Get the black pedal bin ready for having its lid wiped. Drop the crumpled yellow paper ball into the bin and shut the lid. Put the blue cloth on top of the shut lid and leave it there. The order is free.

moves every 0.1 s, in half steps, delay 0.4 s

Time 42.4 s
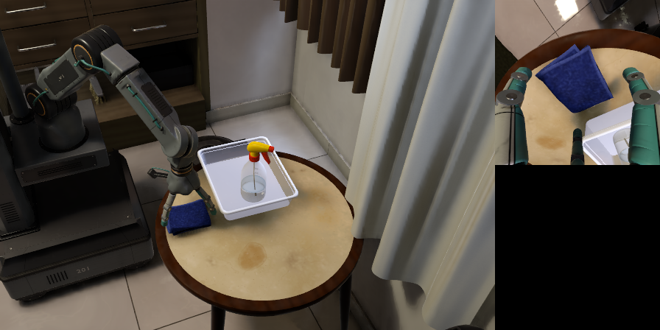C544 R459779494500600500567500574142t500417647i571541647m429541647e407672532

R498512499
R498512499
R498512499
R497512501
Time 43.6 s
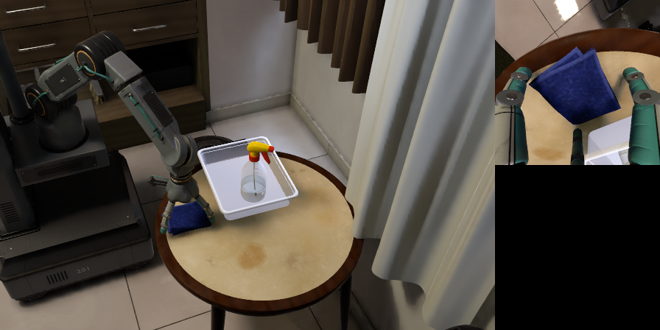C544 R458786493500600500567500574142t500417647i571541647m429541647e408675530

R500504500
R500504500
R497504501
R497504501
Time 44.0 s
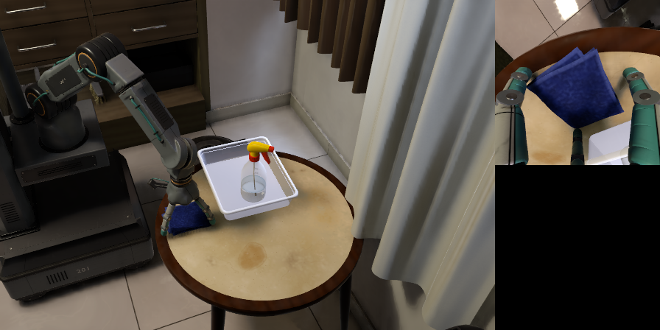C544 R458789493500600500567500574142t500417647i571541647m429541647e409676529

R500502500
R500502500
R500502500
R497502501
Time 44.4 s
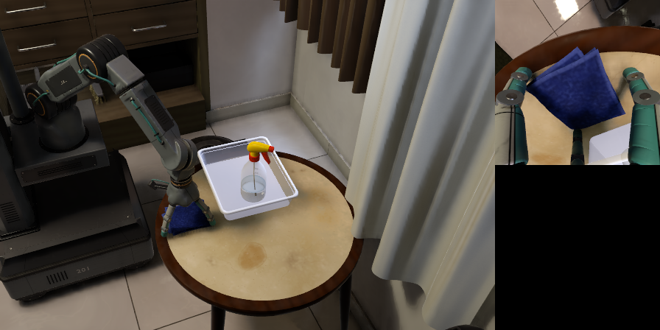C544 R458790493500600500567500574142t500417647i571541647m428541647e409677529

R499502502
Rm501499500
hold
hold
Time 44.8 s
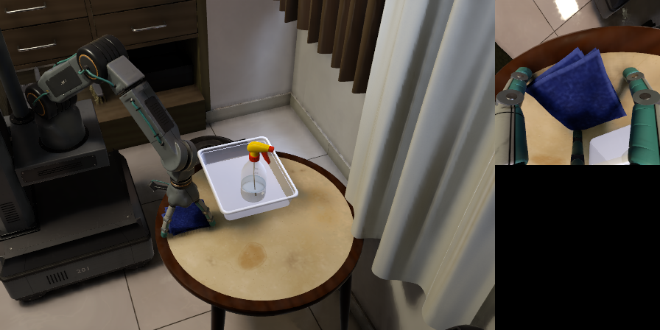C544 R458790493500600500567500574142t500417647i571541647m428542647e410677529

hold
Rt500505500i496498500m504497500
Rt500513500i490494500m510494500
Ri490494500m510494500
Rt500509500i491495500m510495500
R499500502t500506500i491495500m510495500
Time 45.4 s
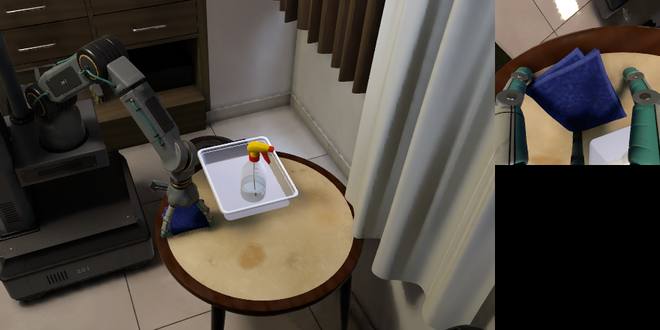C544 R458791493500600500567500574142t500418647i571541647m429541647e410677529

Rt500505500i491494500m510495500
R499502502t500505500i490494500m510494500
R500502500t500507500i490494500m510494500
Rt500508500i489494500m510494500
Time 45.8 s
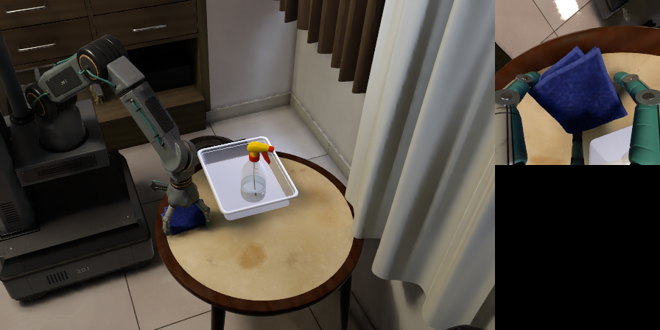C544 R458791493500600500567500574120t500432647i559534647m442534647e410677529

R500500500t500509500i489494500m510494500
Rt500509500i489494500m510494500
Rt500508500i489494500m510494500
Rt500508500i490494500m510494500
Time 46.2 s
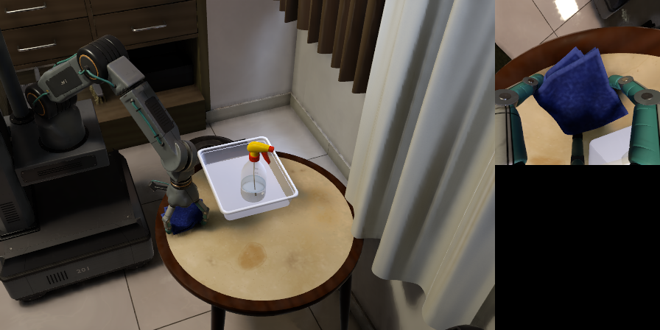C544 R458791493500600500567500574100t500438647i551529646m454527647e410677529

Rt500508500i490494500m510494500
Rt500511500i496498500m505497500
Rt500512500i496498500m505497500
Rt500502499m504498499
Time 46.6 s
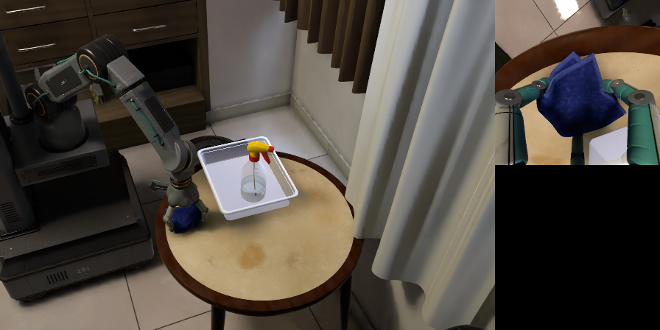C544 R458791493500600500567500574077t500449647i538522646m462522647e410677529

Rt500504498i490494498m511493497
Rt500508497i484491495m517490495
R500500500t500511498i484490495m515491495
Rt500509499i488493497m511494497
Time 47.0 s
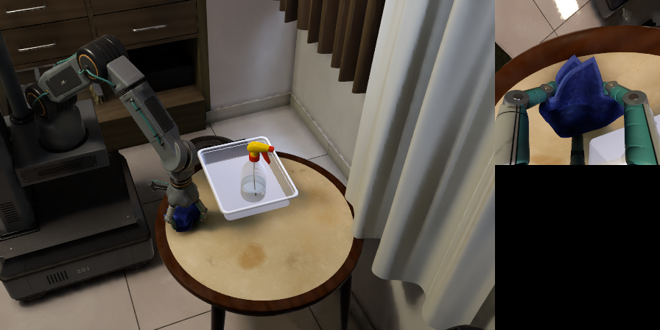C544 R458791493500600500567500574060t500462647i532519647m467519647e410677529

R500498500i495497500m504498500
R500500500t500502501i499500502m501500502
Rt500500501i501500502m499501502
Ri501500501m499501502
